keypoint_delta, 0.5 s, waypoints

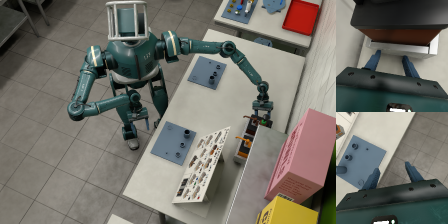R -179 1552 814, 13 85 -51, -97 -1 -26, 70. L 537 1637 909, 6 75 -66, -84 40 37, 60. Base. Camera 1679, -1 86 51, 100 2 0

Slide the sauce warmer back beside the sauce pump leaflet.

R499501497501501501501501501 L481503463491491491492492491 B500500499
